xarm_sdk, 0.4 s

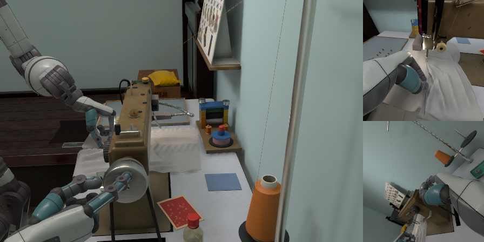R 546 -462 186, -1 100 6, 100 1 -1, 0, tips 44 96 117, 34 143 147, 7 50 81. L 466 6 19, 17 -46 -87, -87 -49 9, 0, tips 23 -45 153, 25 -67 154, 9 -54 91. Base. Camera 749 -985 547, -3 91 -41, 100 2 -2
right.set_servo_cartesian([545.8, -461.8, 185.6, -10.8, -86.6, -78.4])
right.set_gripper_position(0)
right.move_thumb(44.0, 95.5, 116.9)
right.move_index(34.5, 143.3, 146.9)
right.move_middle(7.1, 50.1, 80.6)
left.set_servo_cartesian([465.9, 5.8, 18.6, 174.1, -29.2, -57.6])
left.set_gripper_position(0)
left.move_thumb(22.7, -45.5, 153.2)
left.move_index(24.8, -67.3, 153.8)
left.move_middle(8.7, -54.1, 91.0)
base.move(0.0, 0.0, 0.0)

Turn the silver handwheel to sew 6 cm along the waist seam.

right.set_servo_cartesian([521.9, -450.9, 129.5, 2.5, -86.9, -87.5])
right.set_gripper_position(4)
right.move_thumb(43.9, 95.5, 116.8)
right.move_index(39.0, 123.9, 153.9)
right.move_middle(7.1, 50.2, 80.6)
left.set_servo_cartesian([465.3, 8.3, 14.7, 174.1, -29.1, -57.4])
left.move_thumb(21.4, -45.8, 152.9)
left.move_index(24.1, -70.0, 154.6)
left.move_middle(8.7, -54.1, 91.1)
base.move(-0.1, -0.1, 0.0)
